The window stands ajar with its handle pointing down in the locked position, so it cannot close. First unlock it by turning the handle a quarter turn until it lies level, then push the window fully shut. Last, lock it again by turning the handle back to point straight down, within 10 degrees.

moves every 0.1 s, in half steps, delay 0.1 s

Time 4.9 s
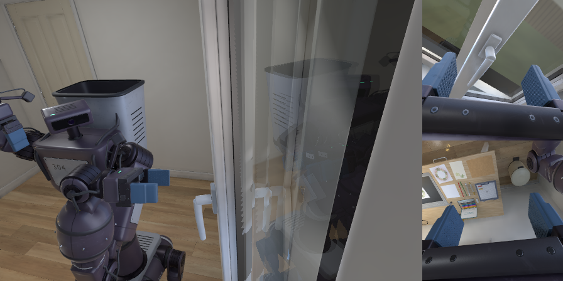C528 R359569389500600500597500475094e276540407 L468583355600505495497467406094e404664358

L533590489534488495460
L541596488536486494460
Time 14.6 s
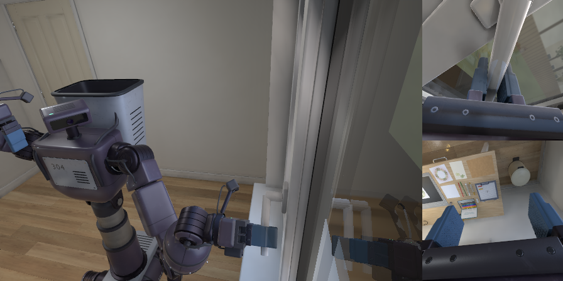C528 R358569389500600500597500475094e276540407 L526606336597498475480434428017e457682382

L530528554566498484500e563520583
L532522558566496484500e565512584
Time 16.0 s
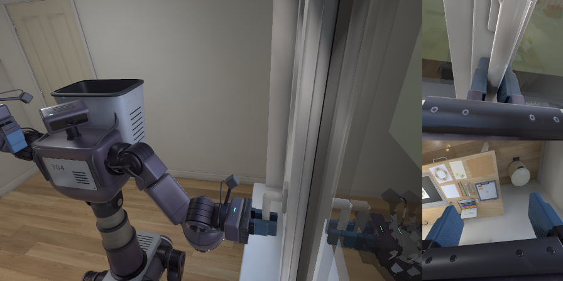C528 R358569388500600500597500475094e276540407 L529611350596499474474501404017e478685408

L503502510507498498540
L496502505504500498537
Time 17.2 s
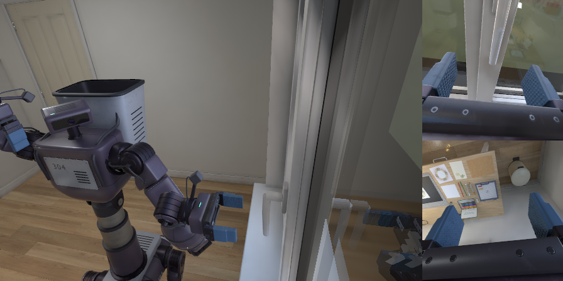C528 R359569389500600500597500475094e276540407 L509611356597499475475503403094e471689407

hold
L500500500
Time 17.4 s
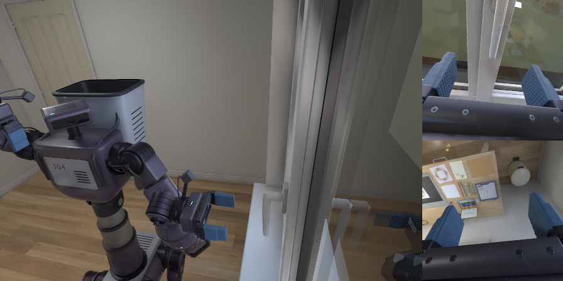C528 R359569389500600500597500475094e276540407 L503611358597499475475503403094e470689406

hold
hold
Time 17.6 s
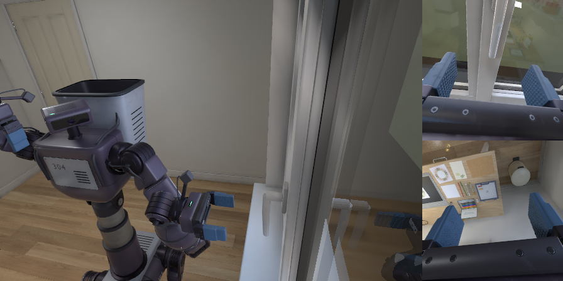C528 R359569389500600500597500475094e276540407 L503611358597499475475503403094e470689406

hold
hold
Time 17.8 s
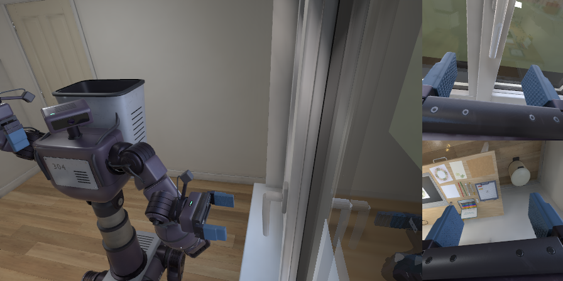C528 R359569389500600500597500475094e276540407 L503611358597499475475503403094e470689406

hold
hold
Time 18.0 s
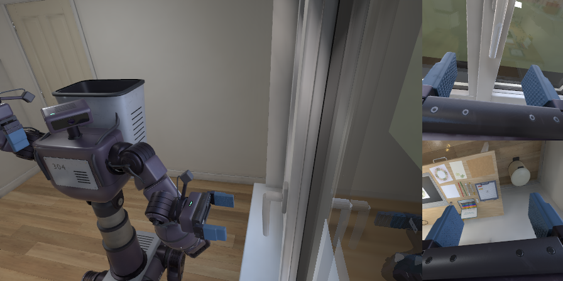C528 R359569389500600500597500475094e276540407 L503611358597499475475503403094e470689406

hold
hold
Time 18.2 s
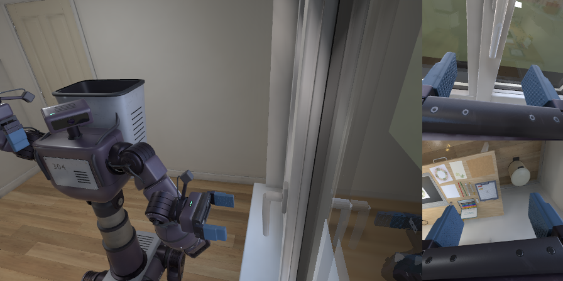C528 R359569389500600500597500475094e276540407 L503611358597499475475503403094e470689406

done
